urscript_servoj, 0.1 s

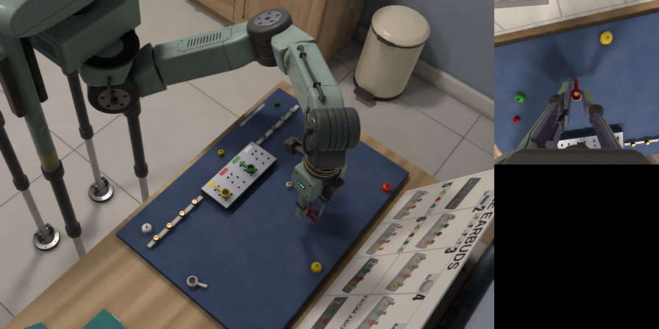R joints -49 108 72 88 -109 -108 -33, 736 16 65, 0 0 -100, -21 -98 0, 18. Torso joints 603. Base. Camera 932 -541 1006, -30 49 -82, 78 62 8
servoj([-0.8552, 1.8882, 1.2512, 1.5391, -1.8971, -1.8835, -0.5765])
rq_move(217)
set_torso([0.603])
set_base([0.000, 0.000, 0.0000])

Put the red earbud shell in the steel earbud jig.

servoj([-0.8513, 1.8767, 1.2218, 1.5432, -1.8887, -1.9113, -0.4247])
rq_move(224)
